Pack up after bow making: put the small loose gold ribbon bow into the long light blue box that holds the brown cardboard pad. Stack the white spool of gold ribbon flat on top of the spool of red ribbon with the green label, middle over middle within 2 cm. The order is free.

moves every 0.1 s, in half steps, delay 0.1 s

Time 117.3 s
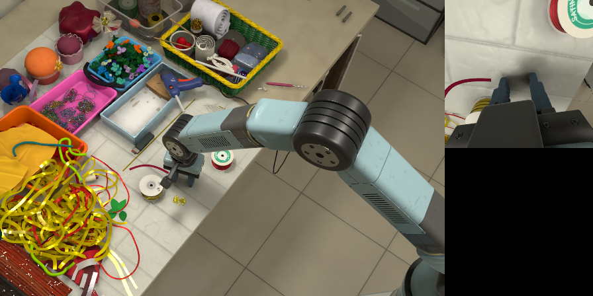C560 R500860429500600500596500472037e566721388

R495466458
R492486434
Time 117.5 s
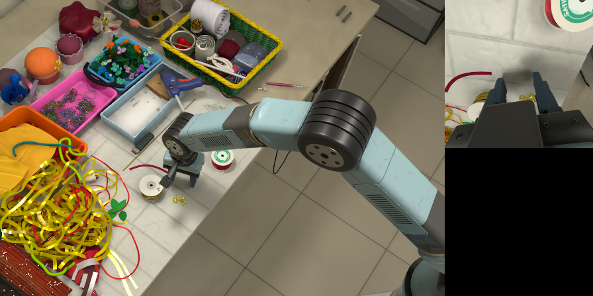C560 R500856426500600500596500471047e568719385

R492506431500498500500
R496518451
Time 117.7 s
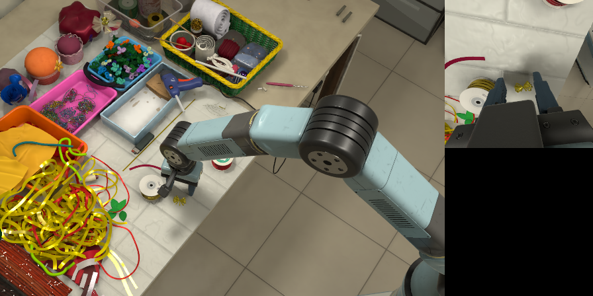C560 R499856418500600500596500472047e567718381

R497524473
R498518490
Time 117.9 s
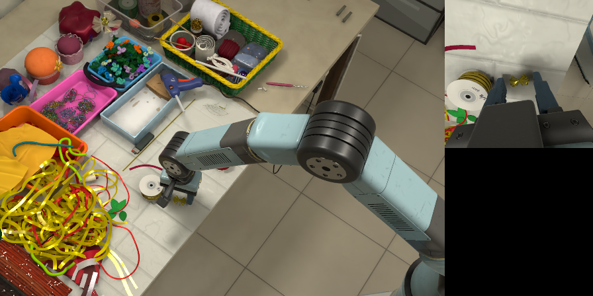C560 R498859415500600500596500472047e566719380

R499510499
R500502500
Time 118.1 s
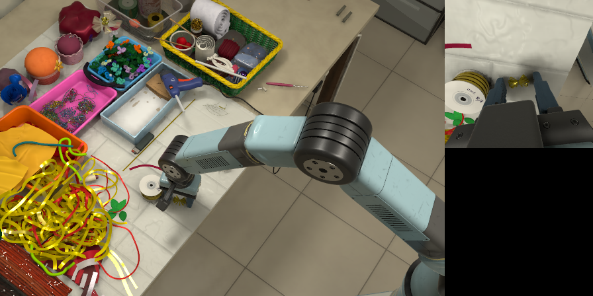C560 R498861415500600500596500472047e565720380

hold
R501496499500500500488
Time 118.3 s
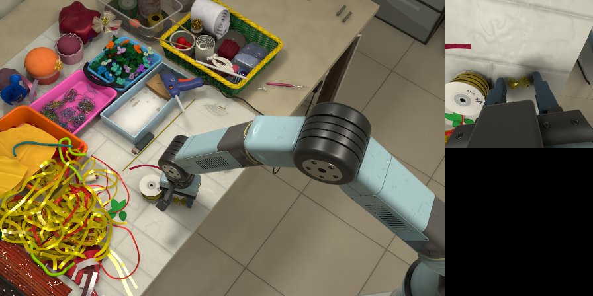C560 R498861415500600500596500472047e565720380

hold
hold
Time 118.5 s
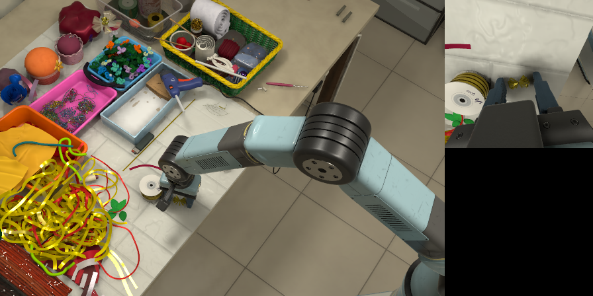C560 R498861415500600500596500472040e565720380

hold
hold
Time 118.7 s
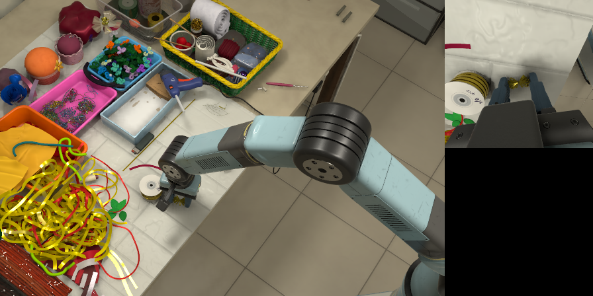C560 R498861415500600500596500472035e565720380

hold
hold
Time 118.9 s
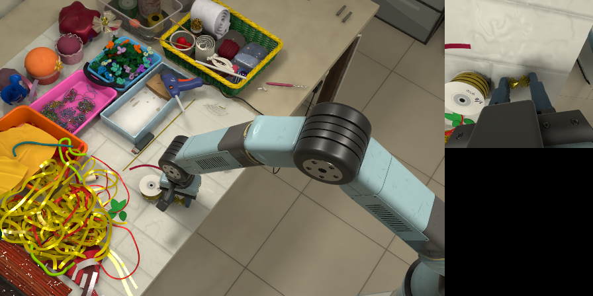C560 R498861415500600500596500472035e565720380

hold
hold
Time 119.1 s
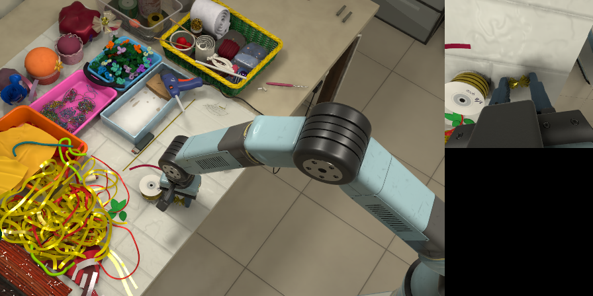C560 R498861415500600500596500472035e565720380

hold
hold
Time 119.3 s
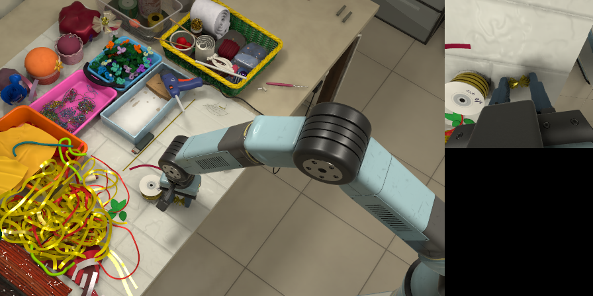C560 R498861415500600500596500472035e565720380

R500480500500494500500
R500464500501486501500
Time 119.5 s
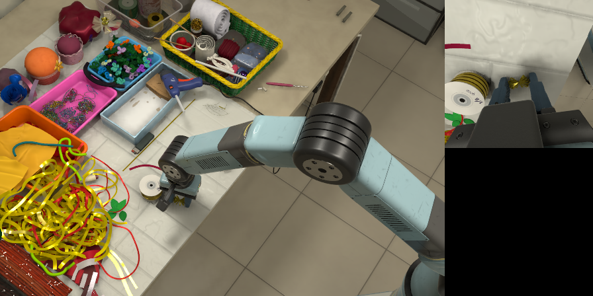C560 R498860415500600500597500474035e565719380

R499450501504476501500
R497446506504470501500
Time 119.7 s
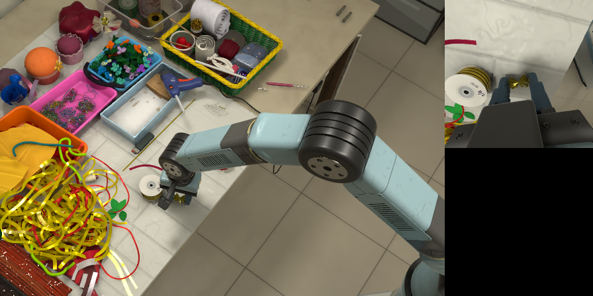C560 R498855415499600501598501482035e568716379

R494444513503466500500
R491446519503466500500
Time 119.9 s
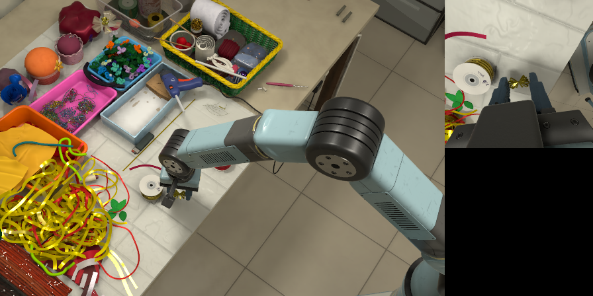C560 R498849416499600502600501494035e571714380

R490454520503470500500
R490462518501476501500
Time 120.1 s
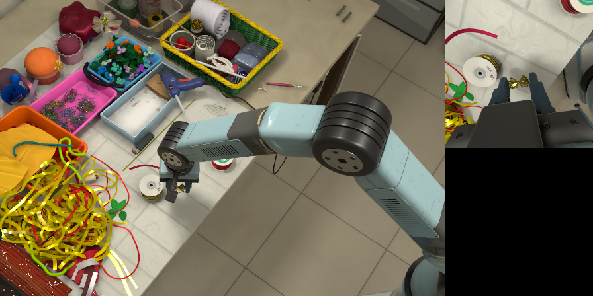C560 R497845418499600503600501506035e573712381

R493478510501486501500
hold
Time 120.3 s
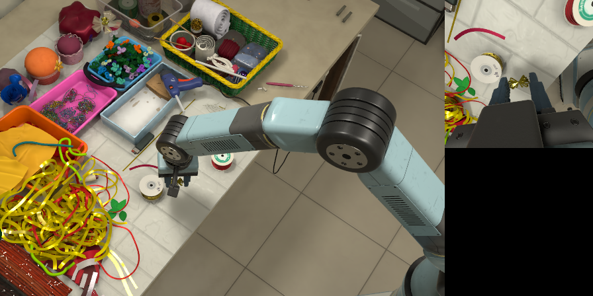C560 R496842420498600503599502512035e574711382

R500496497
hold
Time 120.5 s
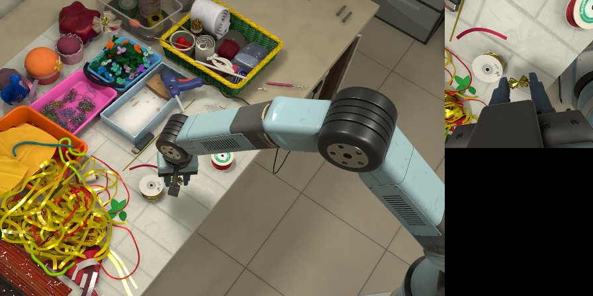C560 R496842420498600504599502512035e574711382

hold
hold
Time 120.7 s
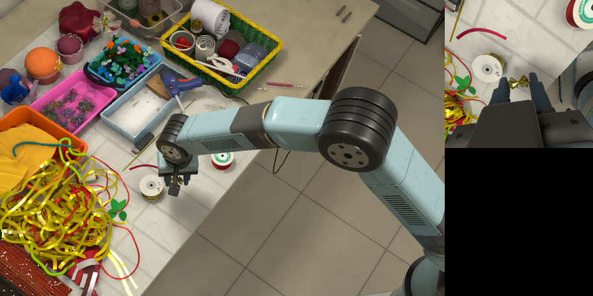C560 R496842420498600504599502512035e574711382

R492494515500492500500
R483490533501486501500
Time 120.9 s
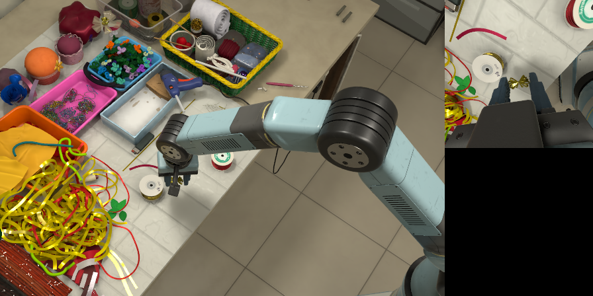C560 R495842421498600504599502514035e574712383

R473490559503478500500
R466490577503470500500
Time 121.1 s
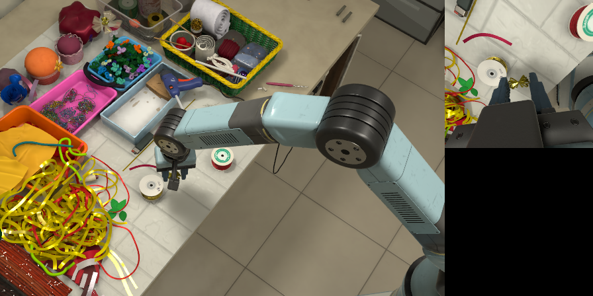C560 R492841426497600504598502522035e573714386

R458492591504466501500
R455492594503464503500
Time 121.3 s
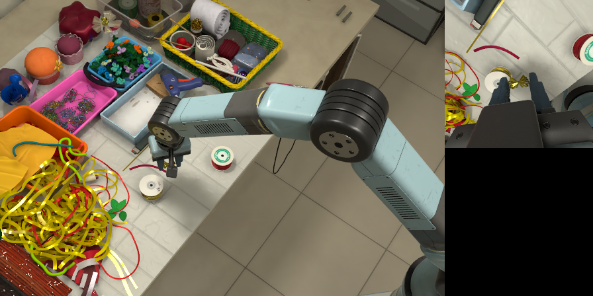C560 R488841436496600505594502534035e572718393

R455494594503464503500
R455494597504464501500
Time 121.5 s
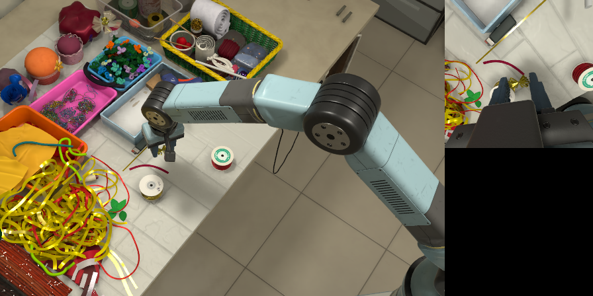C560 R483840446495600505589502546035e570724400

R455494594506464503500
R457496596504464504500
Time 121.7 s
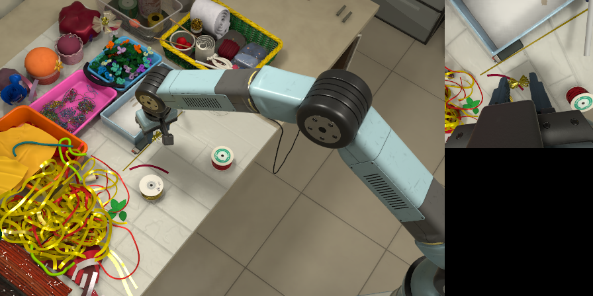C560 R478840457494600506582501558035e569730406

R458502594503466503500
R459514587504466501500
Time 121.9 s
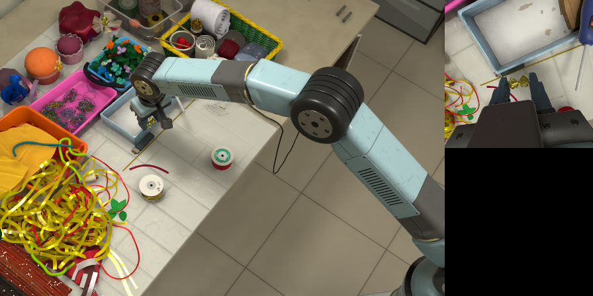C560 R474840467492600506574501568035e567738413

R465536568504468501500
R473554548504472501500
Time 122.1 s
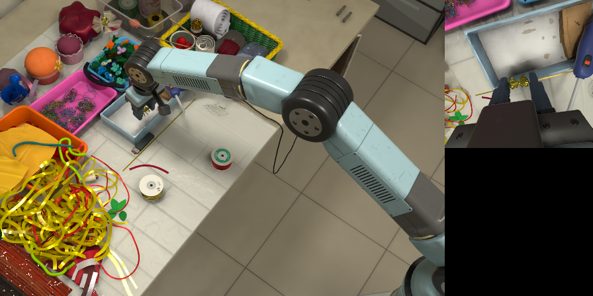C560 R470844475491599507565500576035e565747418

R480564525503482503500
R488562511
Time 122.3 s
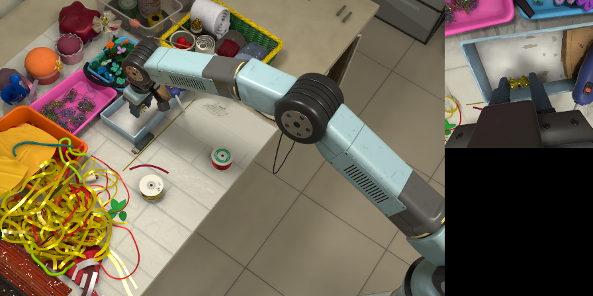C560 R468851478491599507559500581035e563755420

R494546503
R497530500500500500511
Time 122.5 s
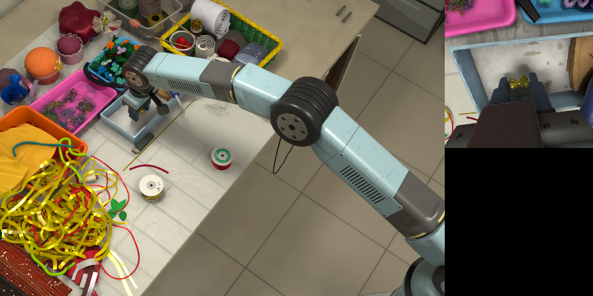C560 R467857478490599507558500581035e562759421

R500512500
hold
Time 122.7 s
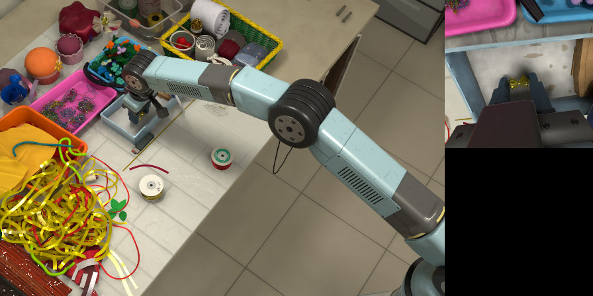C560 R467859479490599507558500581040e562761421

hold
hold
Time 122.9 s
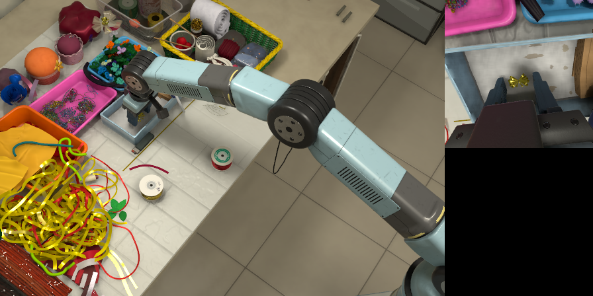C560 R467859479490599507558500581046e562760421

hold
R501474499
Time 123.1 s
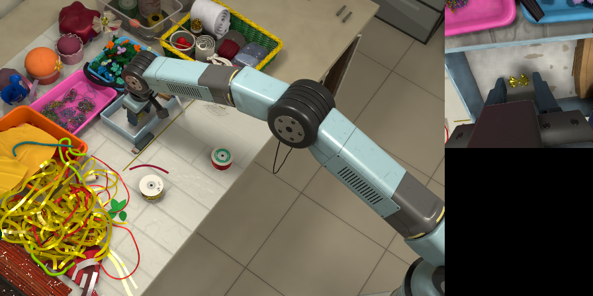C560 R467859479490599507558500581046e562760421

R505450494
R510426480499500499500
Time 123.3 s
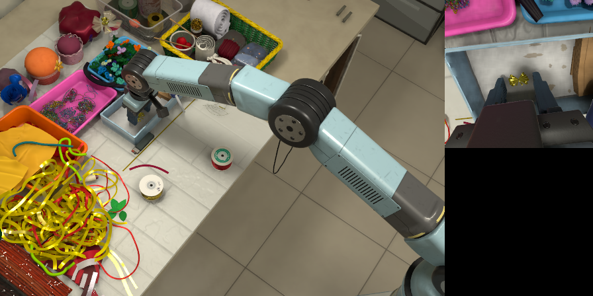C560 R467855478490599507558500581046e563757421

R515420460498500496540
R518436427497500494500
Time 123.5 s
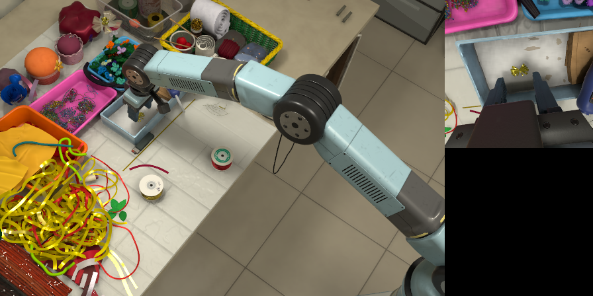C560 R469847475491599506558500581046e564750418

R520464400497500494500
R522486386497500494500
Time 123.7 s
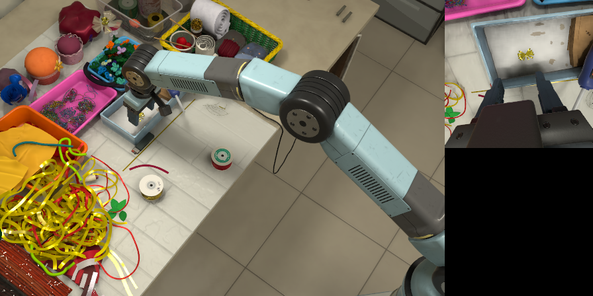C560 R471843464493600505558500581064e566741413

R524494384497500494500
R522500383495500493500
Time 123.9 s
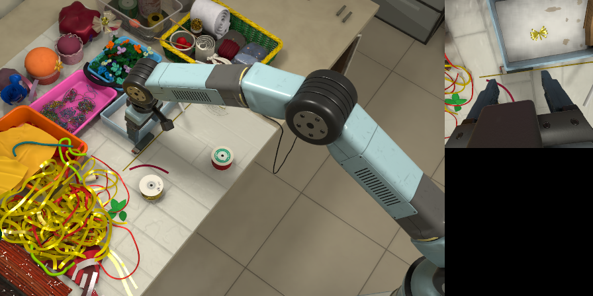C560 R473843452495600504558500581082e567734408

R522502383494500495500
R521508384494500495500
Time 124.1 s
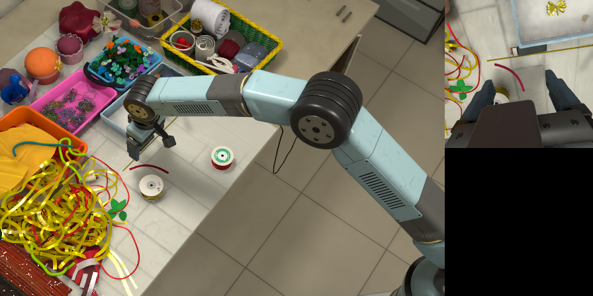C560 R476843440497600502558500581086e567729402

R520516394497500494500
R516522420497500494500
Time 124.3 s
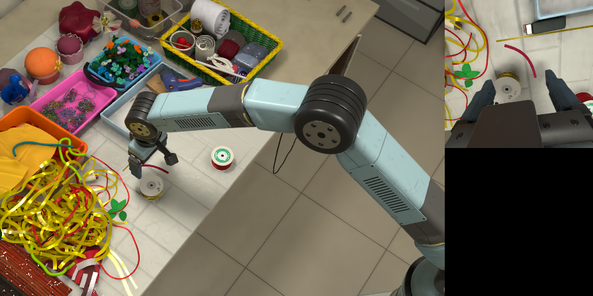C560 R478845428498600501558500581086e567726397

R510520447
R506512476
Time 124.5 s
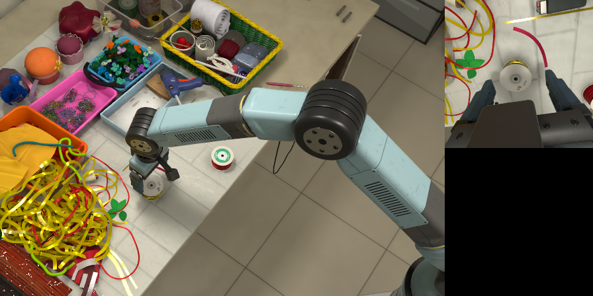C560 R479848423500600500559500581086e566725395

R502502489
hold
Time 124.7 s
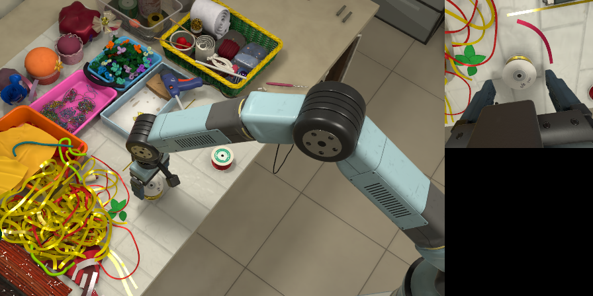C560 R479849421500600500558500581086e566725395

hold
hold
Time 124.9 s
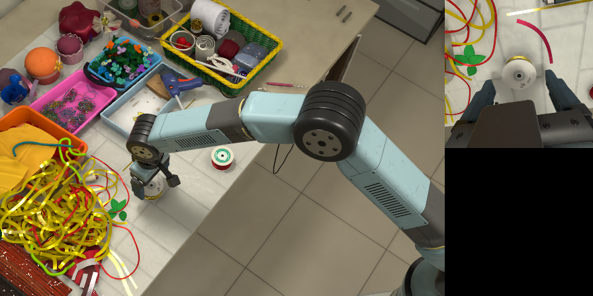C560 R479849421500600500558500581086e566725395

R499518501
R499540501500500500471
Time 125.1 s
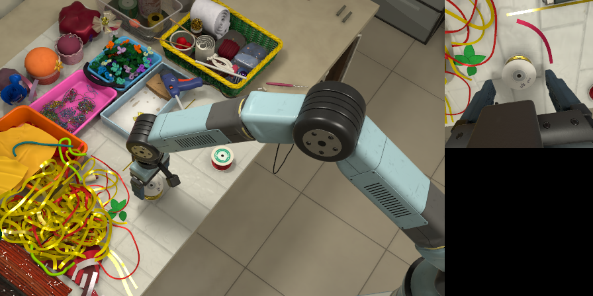C560 R479850421500600500558500581086e566726395

R500546500
R500534500
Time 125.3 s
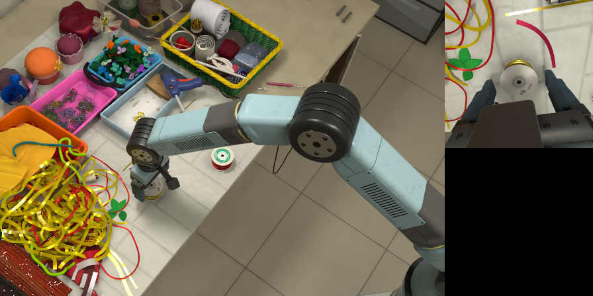C560 R479856421500600500558500581075e564729396

R500520500
hold
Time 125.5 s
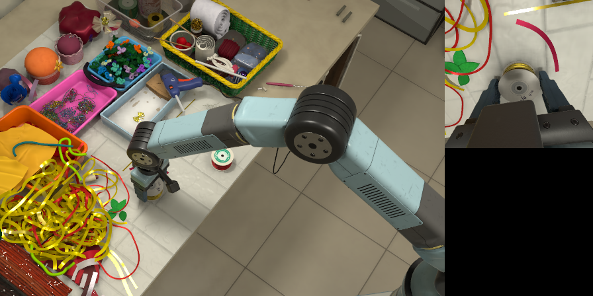C560 R479858422500600500558500581062e563731396

R501498499
hold
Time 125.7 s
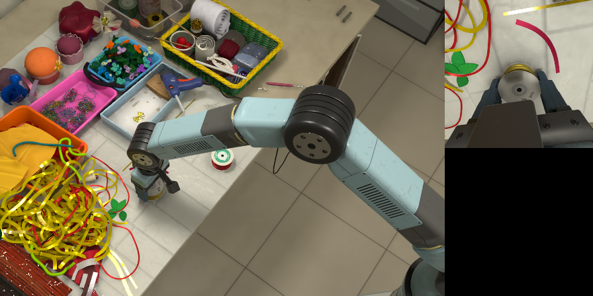C560 R479858422500600500558500581061e563731396

R501498499500500500495
hold
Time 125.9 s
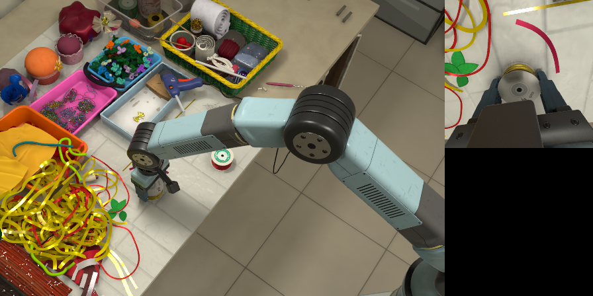C560 R479858422500600500558500581061e563731396

hold
hold
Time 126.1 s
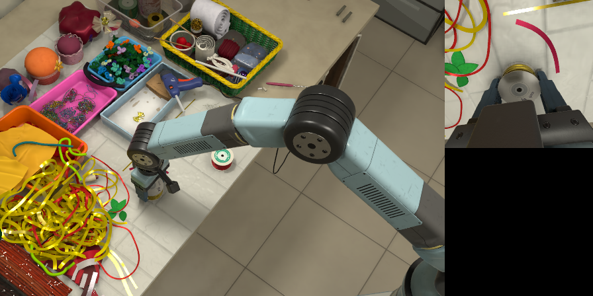C560 R479858422500600500558500581061e563731396

hold
hold
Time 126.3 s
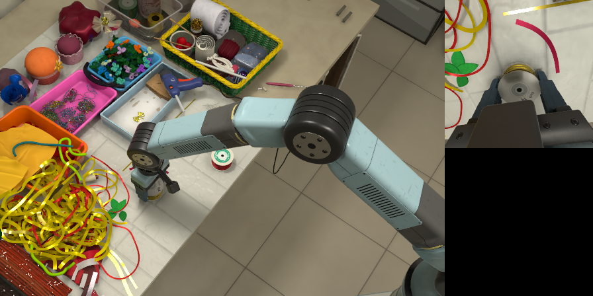C560 R479858422500600500558500581061e563731396

R501484499
R501466499
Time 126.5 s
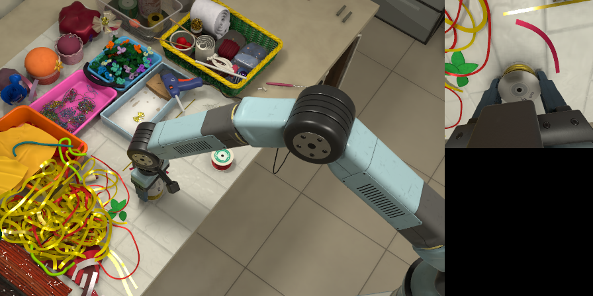C560 R479858422500600500558500581061e563730396

R506446503
R512438505
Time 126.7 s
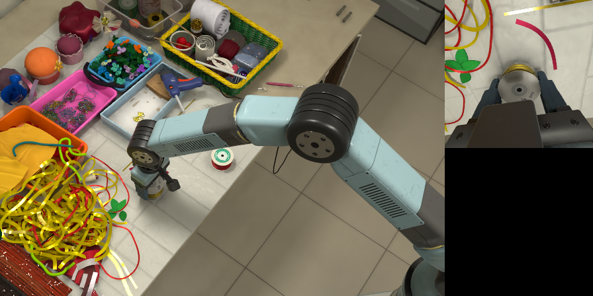C560 R480853422500600500558500581061e565727396

R517444508
R516462506
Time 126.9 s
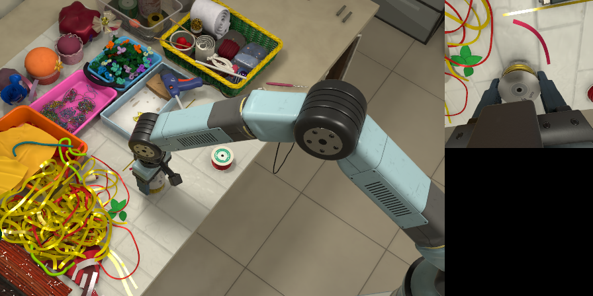C560 R482847423500600500558500581061e568723395

R510480504
R504490501
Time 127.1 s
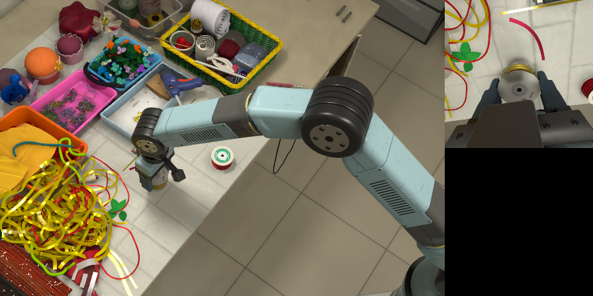C560 R483845423500600500558500581061e569722395

hold
hold
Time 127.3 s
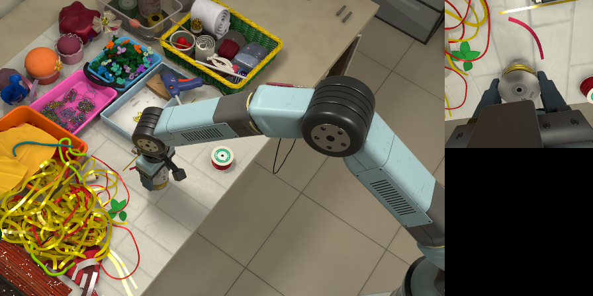C560 R483845423500600500558500581061e570722395

hold
R517496508
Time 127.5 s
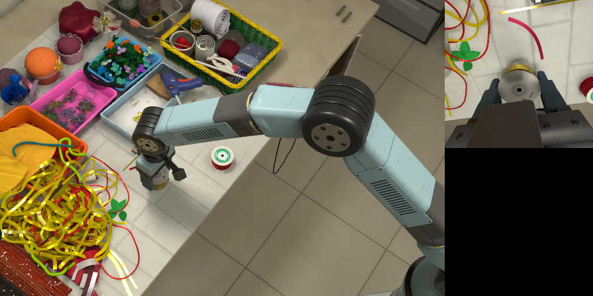C560 R483845423500600500558500581061e570722395

R538498518
R563496532
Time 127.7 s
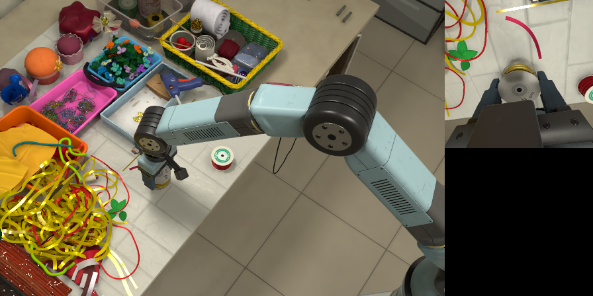C560 R487845425500600500559500581061e572720396

R581498538
R594496545
